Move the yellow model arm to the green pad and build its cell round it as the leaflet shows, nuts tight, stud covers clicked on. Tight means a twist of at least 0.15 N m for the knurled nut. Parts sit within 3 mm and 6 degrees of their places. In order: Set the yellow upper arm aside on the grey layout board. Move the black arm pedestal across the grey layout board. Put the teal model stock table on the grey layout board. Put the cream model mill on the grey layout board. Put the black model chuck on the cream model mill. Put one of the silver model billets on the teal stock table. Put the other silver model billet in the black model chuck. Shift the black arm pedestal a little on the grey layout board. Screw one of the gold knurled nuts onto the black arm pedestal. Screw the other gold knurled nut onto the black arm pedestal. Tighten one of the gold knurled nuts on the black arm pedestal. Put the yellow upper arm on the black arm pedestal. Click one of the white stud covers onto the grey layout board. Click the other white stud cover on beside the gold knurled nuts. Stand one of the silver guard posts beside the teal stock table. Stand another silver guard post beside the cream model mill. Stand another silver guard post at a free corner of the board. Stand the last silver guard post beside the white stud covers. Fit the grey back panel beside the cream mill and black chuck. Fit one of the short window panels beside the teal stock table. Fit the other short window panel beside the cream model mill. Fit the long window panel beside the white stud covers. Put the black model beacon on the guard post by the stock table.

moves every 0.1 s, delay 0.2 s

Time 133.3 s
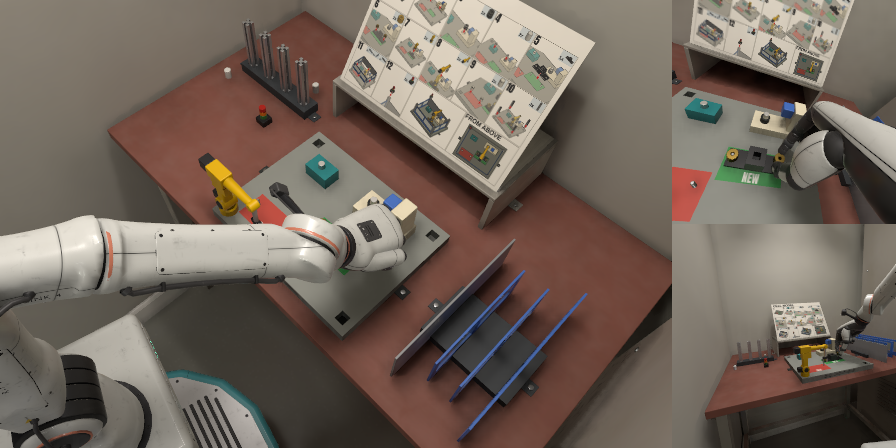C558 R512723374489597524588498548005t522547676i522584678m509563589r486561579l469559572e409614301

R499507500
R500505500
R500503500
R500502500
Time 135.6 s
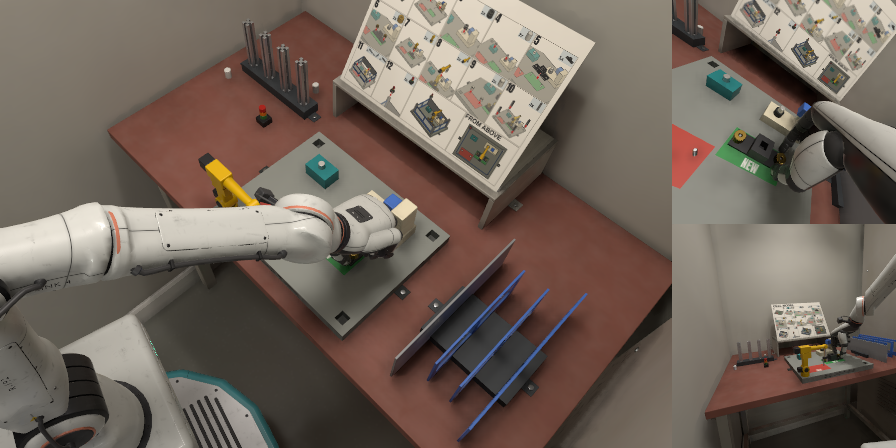C558 R511727376501600501573498568012t521542677i522589678m509561595r486558584l469557577e411614303

R482499483m499502505r500501505l501500502
R499499467t501503499m499500503l501500502
R524500466t500501500m500500503r500500502
R534502484m500500502
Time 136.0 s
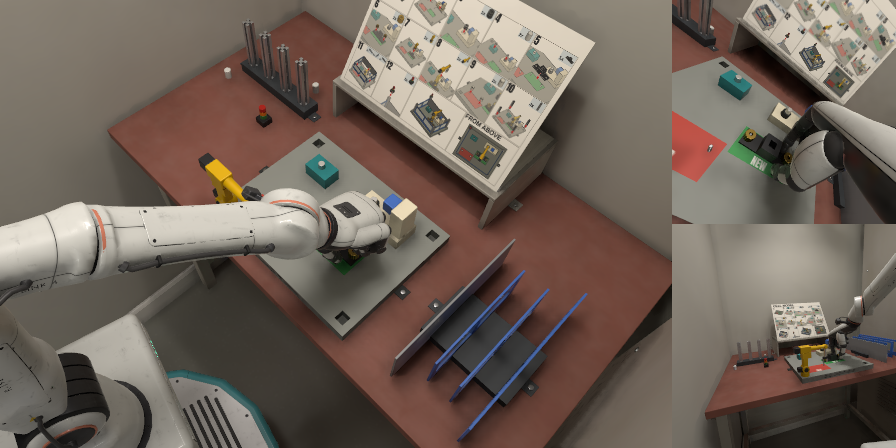C558 R507726373503600501572497569015t521544677i522597680m509562602r486557591l470556582e407614300

R527500511t500499500i500493498
R501500530i500499500r500500501l500499501
R476499533m500500501
R465498512
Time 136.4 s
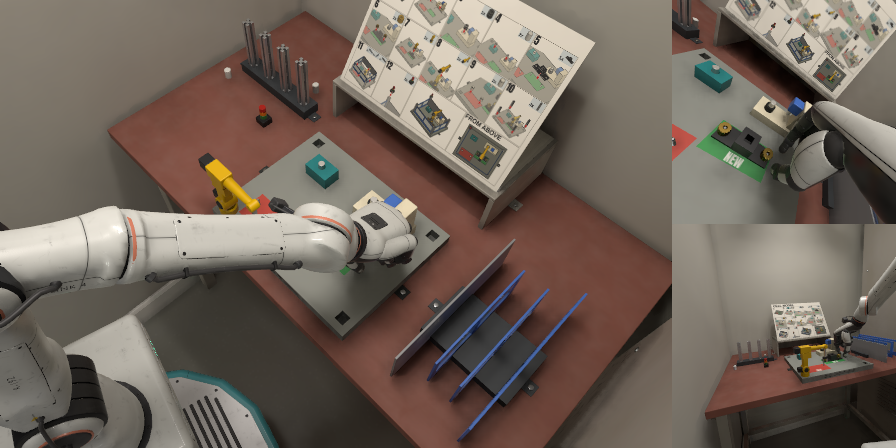C558 R516727376501600500572499569012t514542676i522589678m509562604r486557593l470556584e415615304

R469499489t514506501
R497499471t508505500
R524500467t501501500l501500501
R534502484i499491498
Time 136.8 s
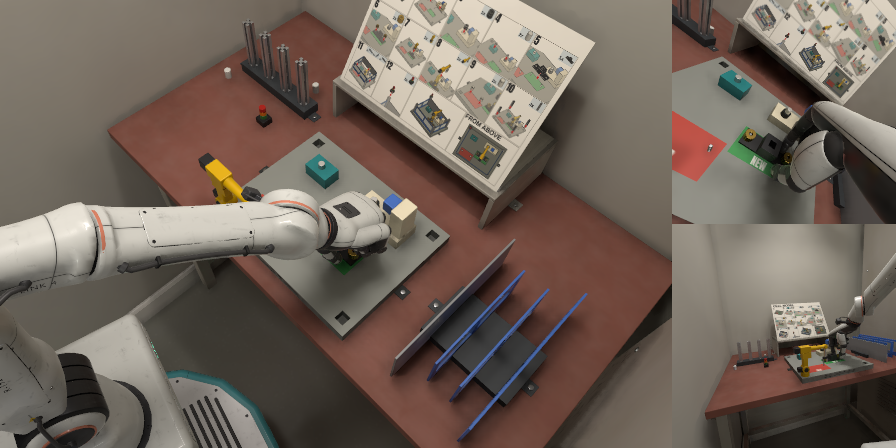C558 R507726373503600501572497569015t522544677i522597680m509562605r486557593l469555584e407614300

R527500510i500493498
R500499530t499500500i499499500r500500501
R475499533
R465499512i500501500
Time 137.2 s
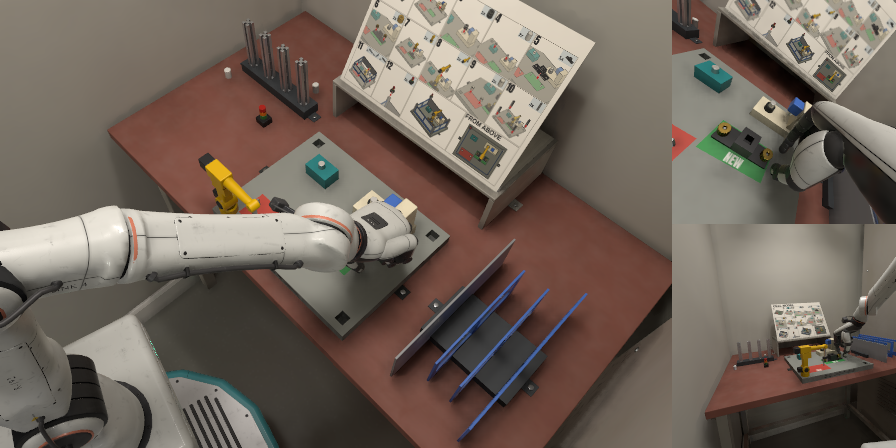C558 R515727376501600500572499569013t514541677i522589678m509562605r486557594l470555585e415615304

R470500489t515506500
R498499471
R523499467t501501500
R533501484t499500500i500492498
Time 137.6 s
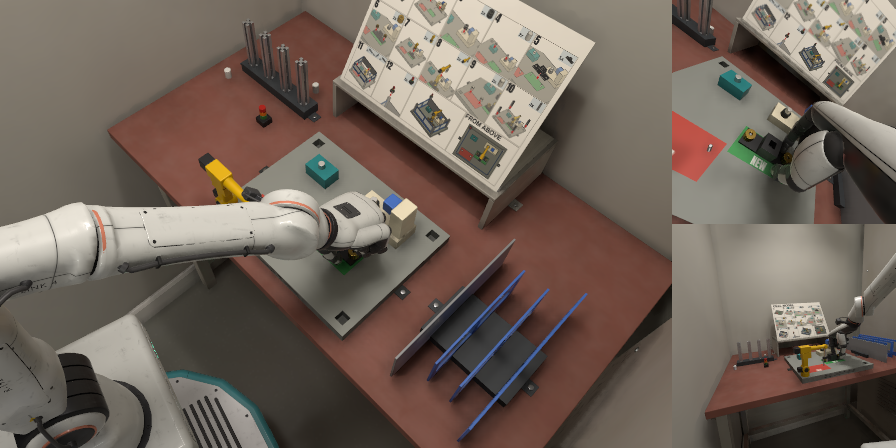C558 R509726371503600501572497569015t523544677i522598680m509562605r486557594l470555585e407614300

R529500508i500493499
R517500514i499499500
hold
Ri500501500
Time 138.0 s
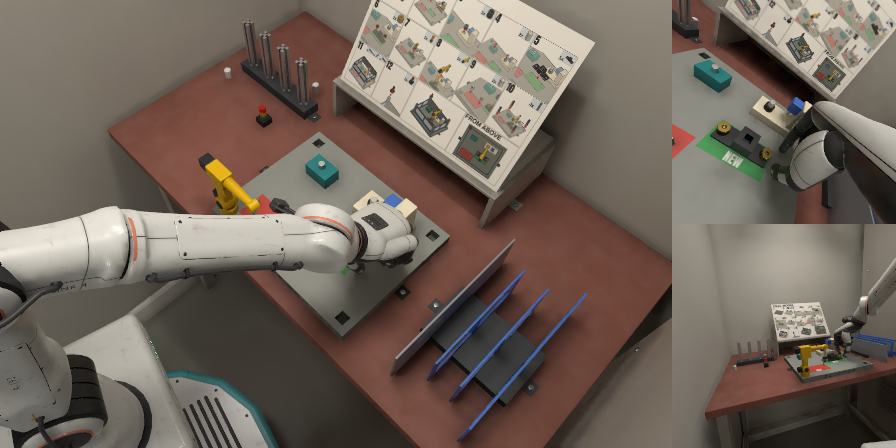C558 R519727372501600501572499569010t522544677i522588678m509562605r486557594l470555585e416615304

hold
R497499502
R483499516
R469499525500499500500
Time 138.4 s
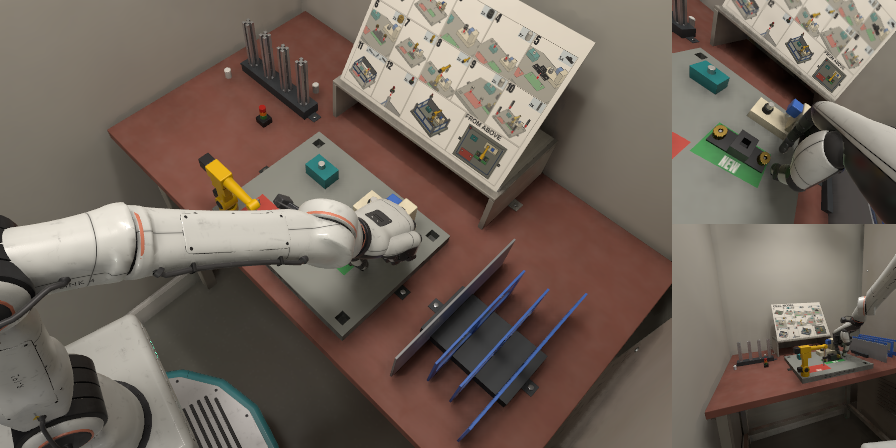C558 R519726372502600501573498569010t522544677i522589678m509562605r486557594l470555585e415615304

R465499510
R471499488t515506500
R498498470
R524499467t501501500
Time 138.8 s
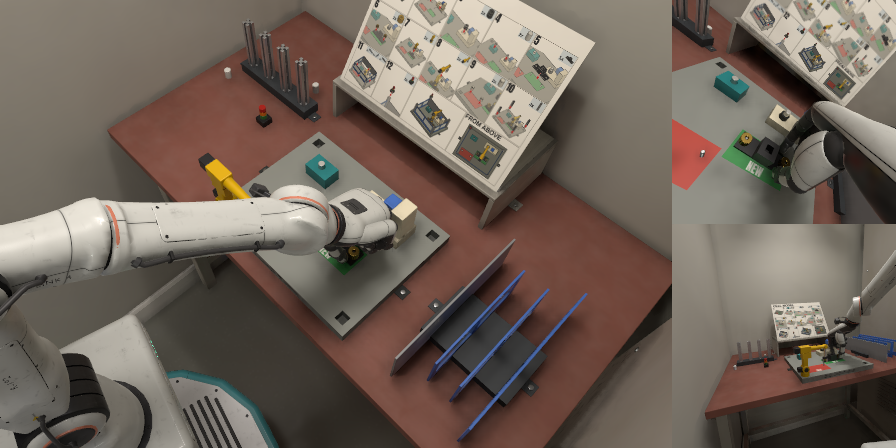C558 R506726374502600501572498569013t522543677i522593679m509562605r486557594l470555585e407614301

R535501484t498500500i499491498
R527500511i500493499
R500500530t499500500i500498500
R475500532
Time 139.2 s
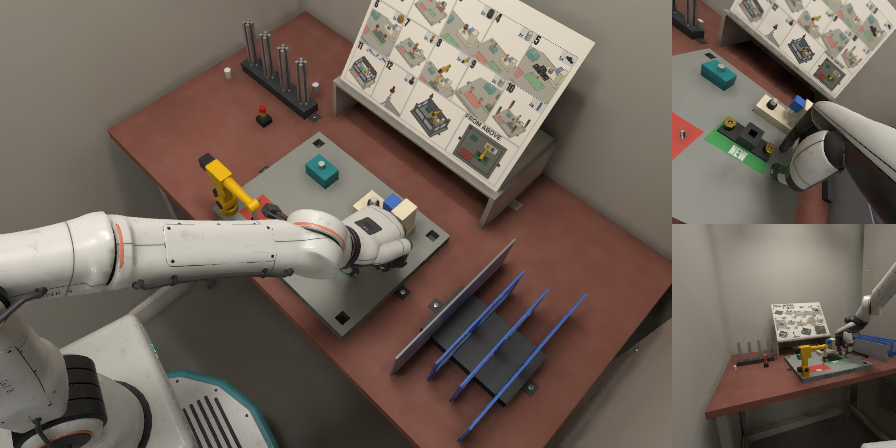C558 R517726371501600501572498570010t521544677i522589678m509562605r486557594l470555585e414615303

R465498512i500501500
R470499489t514505500
R498499471t507505500
R523499466t501501500
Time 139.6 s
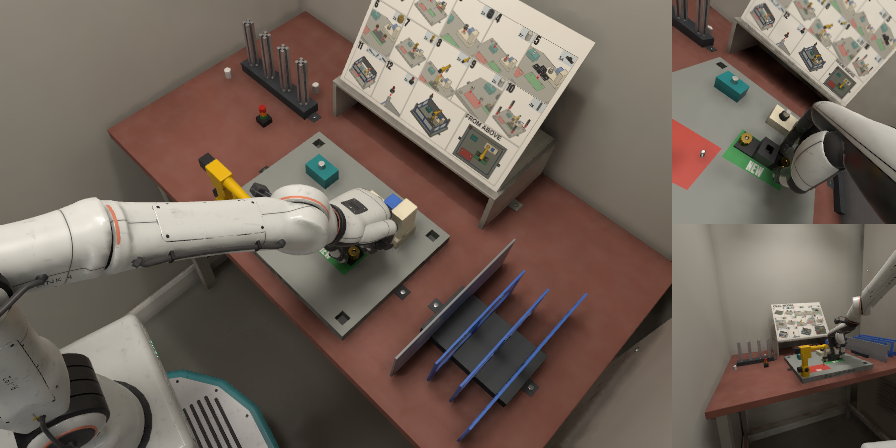C558 R507726376502600501572498570011t521543677i522589678m509562605r486557594l470555585e408614301

R534501484i499491498
R527500511i500492499
R501500531i500498500
R475499533
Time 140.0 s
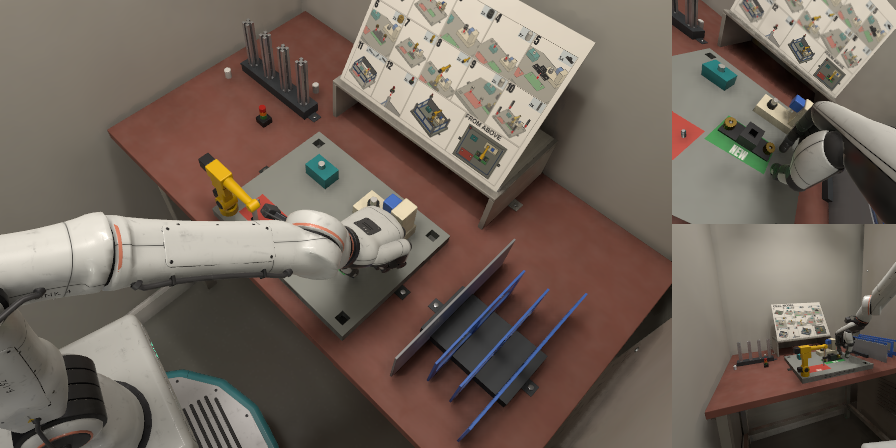C558 R518726372501600501572499569010t522544677i522589678m509562605r486557594l470555585e414615303

R466498511i500501500
R469499489t513505500
R498499471t506504500
R523500467t501501500
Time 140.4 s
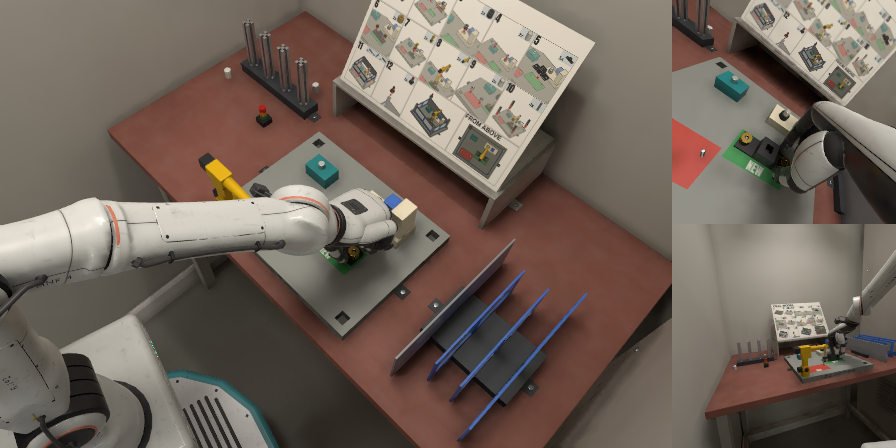C558 R506726374502600501572498569013t522543677i522594679m509562605r486557594l470555585e407614301

R534501485i499490498
R526500512t499500500i500492499
R501499531i500498500
R475499532i500500499
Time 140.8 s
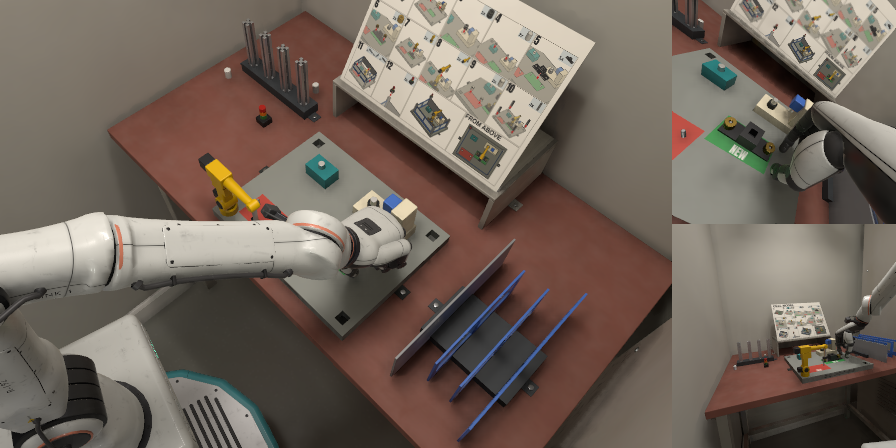C558 R517726371501600501572498570010t522544677i522589678m509562605r486557594l470555585e414615303

R465498512i500501500
R470499489t514505500
R498498471t507505499
R523499467t501501500
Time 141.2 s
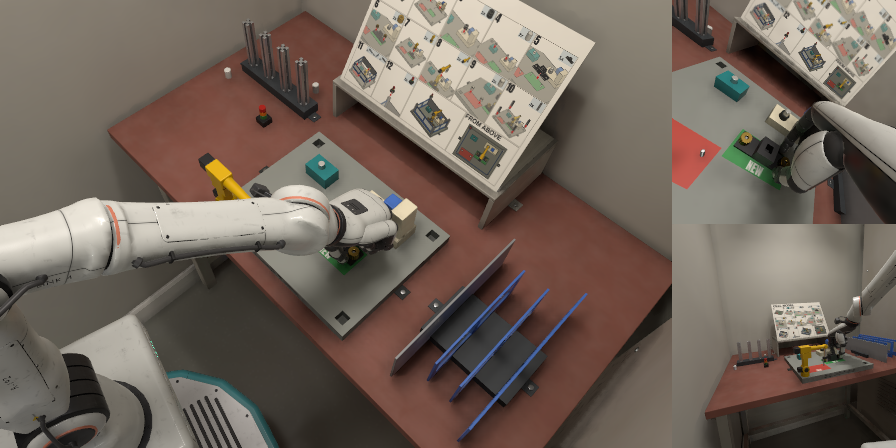C558 R506726374502600501572498569013t522543677i522593679m509562605r486557594l470555585e408614301

R534501484t499500500i500491498
R526500511i500493498
R500500531i499499500
R477500535
